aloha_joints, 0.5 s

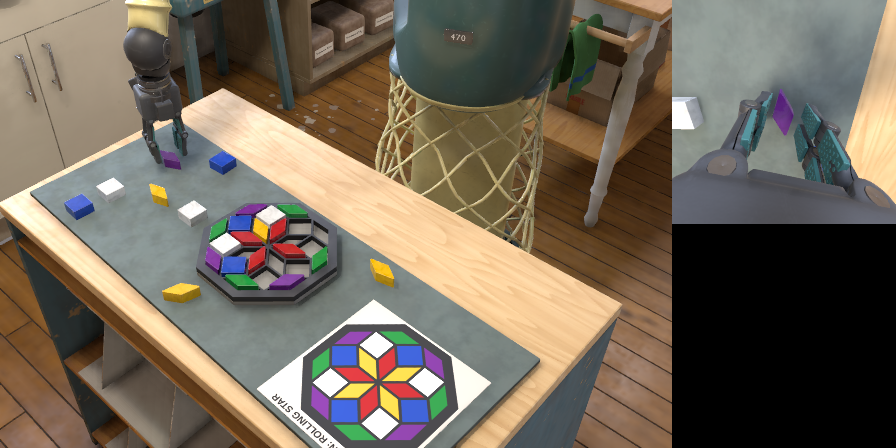R joints 153 35 -21 121 -44 -27 -42, 527 -530 54, 0 1 -100, -73 68 1, 42. Torso joints 655. Base. Camera 1649 229 987, -71 -25 -66, -32 95 -1
[2.679, 0.608, -0.366, 2.116, -0.773, -0.468, -0.728, 0.37, 0.655, 0.000, 0.000, 0.000]

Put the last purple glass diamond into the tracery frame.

[2.656, 0.609, -0.363, 2.114, -0.778, -0.448, -0.723, 0.37, 0.655, 0.000, 0.000, 0.000]
